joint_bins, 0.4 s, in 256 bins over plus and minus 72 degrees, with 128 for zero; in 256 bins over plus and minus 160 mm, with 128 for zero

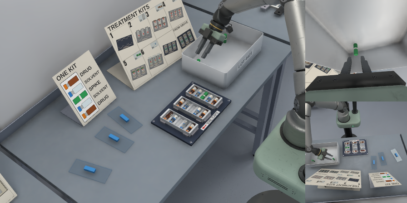R joints 47 47 29 89 20 58 67, 591 -129 80, 15 61 -78, -97 24 0, 28. Torso joints 525. Camera -238 1083 1312, 48 -50 -72, -77 -64 -6

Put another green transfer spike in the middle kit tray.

128 130 128 128 128 127 127 65 128
